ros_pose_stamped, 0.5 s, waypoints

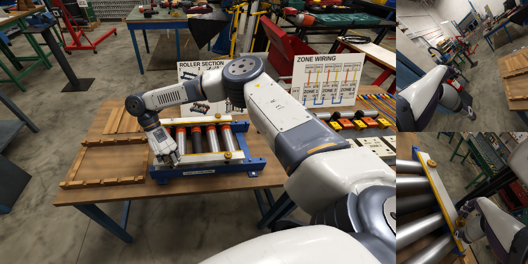R 492 -111 134, 0 0 -100, -97 -23 0, 38, tips 15 20 125, 24 73 125, 6 73 125, -10 40 66, -21 39 60. L 441 395 484, 42 0 -91, -91 0 -42, 96, tips 15 12 123, 21 -106 124, 4 -106 125, -13 -107 122, -28 -104 102. Base. Camera 121 -37 655, 61 -31 -72, -45 -89 0
right_pose: {position: {x: 0.4921, y: -0.1108, z: 0.1340}, orientation: {x: -0.785, y: 0.619, z: 0.001, w: 0.001}}
right_gripper: {position: 0.0383}
right_thumb: {thumb_x: 0.0150, thumb_y: 0.0199, thumb_z: 0.1245}
right_index: {index_x: 0.0241, index_y: 0.0733, index_z: 0.1251}
right_middle: {middle_x: 0.0062, middle_y: 0.0732, middle_z: 0.1250}
right_ring: {ring_x: -0.0102, ring_y: 0.0398, ring_z: 0.0664}
right_little: {little_x: -0.0211, little_y: 0.0388, little_z: 0.0597}
left_pose: {position: {x: 0.4409, y: 0.3952, z: 0.4844}, orientation: {x: -0.690, y: 0.691, z: -0.153, w: 0.153}}
left_gripper: {position: 0.0960}
left_thumb: {thumb_x: 0.0150, thumb_y: 0.0120, thumb_z: 0.1231}
left_index: {index_x: 0.0211, index_y: -0.1057, index_z: 0.1242}
left_middle: {middle_x: 0.0040, middle_y: -0.1062, middle_z: 0.1253}
left_ring: {ring_x: -0.0126, ring_y: -0.1069, ring_z: 0.1215}
left_little: {little_x: -0.0282, little_y: -0.1044, little_z: 0.1022}
base: {forward: 0.0000, left: 0.0000, turn_left: 0.000}

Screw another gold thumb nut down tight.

right_pose: {position: {x: 0.4920, y: -0.1115, z: 0.1340}, orientation: {x: -0.784, y: 0.620, z: 0.001, w: 0.001}}
right_gripper: {position: 0.0112}
right_thumb: {thumb_x: 0.0151, thumb_y: 0.0291, thumb_z: 0.1245}
right_index: {index_x: 0.0241, index_y: 0.0660, index_z: 0.1251}
right_middle: {middle_x: 0.0062, middle_y: 0.0647, middle_z: 0.1251}
right_ring: {ring_x: -0.0103, ring_y: 0.0398, ring_z: 0.0663}
right_little: {little_x: -0.0206, little_y: 0.0388, little_z: 0.0589}
left_pose: {position: {x: 0.4409, y: 0.3954, z: 0.4845}, orientation: {x: -0.690, y: 0.691, z: -0.152, w: 0.152}}
base: {forward: -0.0001, left: -0.0001, turn_left: -0.001}
